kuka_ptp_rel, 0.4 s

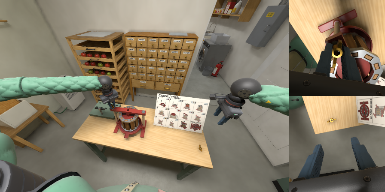R joints 79 75 -81 137 -94 91 -29, 523 -338 352, 0 0 -100, 100 0 0, 50. L joints 86 70 -100 128 80 -80 -68, 582 334 264, 0 0 -100, 79 -61 0, 18. Torso joints 837. Camera 143 14 803, 73 13 -67, 17 -99 0

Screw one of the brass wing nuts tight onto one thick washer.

R: PTP_REL {A1 -0.08, A2 -0.03, A3 -0.07, A4 -0.07, A5 -0.11, A6 -0.08, A7 -0.03}
L: PTP_REL {A1 0.95, A2 -0.28, A3 -1.24, A4 -0.10, A5 0.02, A6 0.42, A7 -46.96}
L: GRIP(0.0)
SET_torso({t1 1.0})
